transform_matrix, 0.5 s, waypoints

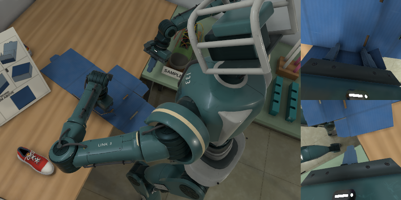R 363 -136 860, -1 37 -93, 100 1 0, 0. L 401 155 815, 0 0 -100, -100 0 0, 65. Base. Camera -32 585 1838, 25 -50 -83, -78 -61 13
right matrix: -0.013 1.000 -0.008 0.363 0.928 0.015 0.373 -0.136 0.373 -0.002 -0.928 0.860; gripper: 0.000
left matrix: 0.001 -1.000 0.000 0.401 -1.000 -0.001 0.000 0.155 0.000 0.000 -1.000 0.815; gripper: 0.065
base: 0.000 0.000 0.000

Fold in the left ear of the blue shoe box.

right matrix: -0.011 1.000 -0.007 0.363 0.929 0.013 0.371 -0.136 0.371 -0.002 -0.929 0.860
left matrix: 0.000 -1.000 0.000 0.389 -1.000 0.000 0.001 0.164 -0.001 0.000 -1.000 0.814
